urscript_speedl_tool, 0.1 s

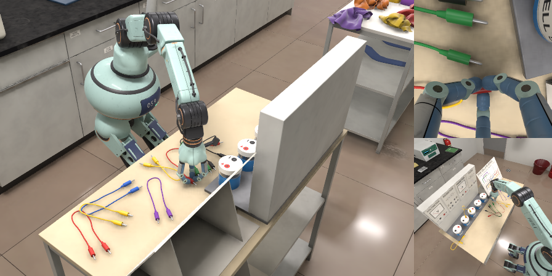R -26 964 1033, 0 100 0, 9 0 -100, 8, tips 0 -9 144, 9 2 143, -14 9 147. Base. Camera 984, 1 61 79, 100 -2 0

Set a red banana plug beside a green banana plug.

speedl(in_tool([0.005, 0.000, 0.012, 0.00, 0.00, 0.00]), a=5)
rq_move(255)
set_thumb([0.000, 0.000, 0.000])
set_index([0.000, 0.000, 0.000])
set_middle([0.000, 0.000, 0.000])
set_base([0.000, 0.000, 0.00])
